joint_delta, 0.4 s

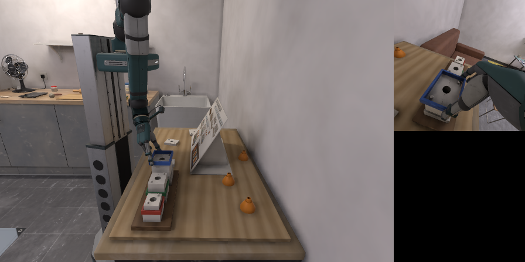R joints 54 76 128 -66 37, 303 -278 138, 39 7 -92, 13 -99 -2, 65, tips 15 -8 124, 15 99 125, 6 45 63. Torso joints 985. Base. Camera 626 -952 528, -21 91 -36, 97 24 2

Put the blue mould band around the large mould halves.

R500513488499500484t500540501i502462501m500500500 B500500500
